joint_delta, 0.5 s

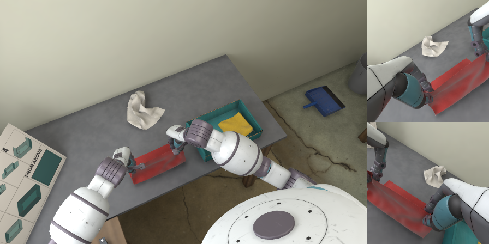R joints 43 24 -29 120 21 -92 39, 631 -82 857, -10 13 -99, 99 5 -9, 0, tips 20 48 153, 30 63 155, 6 61 155. L joints 70 49 -64 116 43 -67 53, 651 116 858, -12 -11 -99, -97 23 9, 0, tips 20 -49 154, 30 -65 156, 6 -63 153. Torso joints 481. Base. Camera 112 144 2007, 46 -24 -85, -51 -86 -4

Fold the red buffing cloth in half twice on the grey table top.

R412528486583391600526500t502510496i499492497m500497499 L427553502589335575583500t502488497i499511496m500501499 B500500500
